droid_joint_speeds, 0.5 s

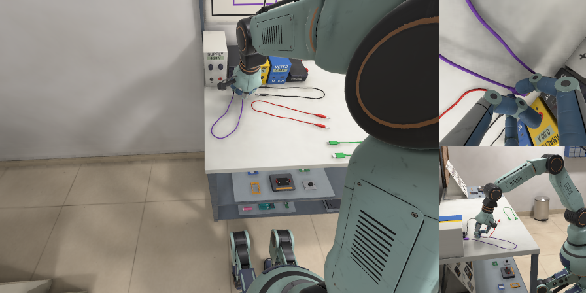R joints -11 14 88 -10 48 23, 572 86 20, 29 -3 -96, 95 -11 29, 21, tips 0 27 99, 14 6 129, -13 4 129. Torso joints 79. Base. Camera 74 205 451, 55 -4 -84, -7 -100 0

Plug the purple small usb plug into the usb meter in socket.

[0.19, -0.16, 0.15, 0.13, -0.06, -0.30, 0.96, 0.000, 0.000, 0.000, 0.000, 0.000, 0.000, 0.000, 0.000, 0.000, 0.000, 0.000, 0.000, 0.000]
